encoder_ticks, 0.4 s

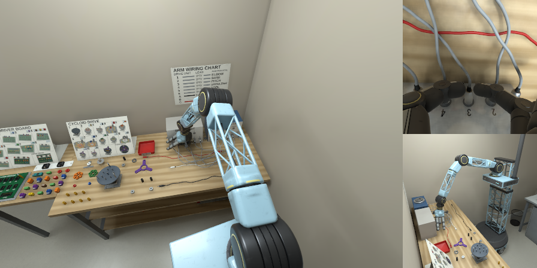R joints 8 72 15 74 -28 23 -62, 905 30 54, 23 4 -97, 12 99 7, 12, tips 0 -19 158, 30 125 157, 0 16 160, -30 123 158. Torso joints 722. Base. Camera 17 178 1075, 67 -22 -71, -31 -95 0
2134,2873,2216,2895,1724,2306,1346,12,0,-19,158,30,125,157,0,16,160,-30,123,158,722,0,0,2048

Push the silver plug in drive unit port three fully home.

2136,2875,2219,2894,1724,2305,1343,0,0,-14,158,30,124,157,0,8,160,-30,125,157,722,0,0,2048
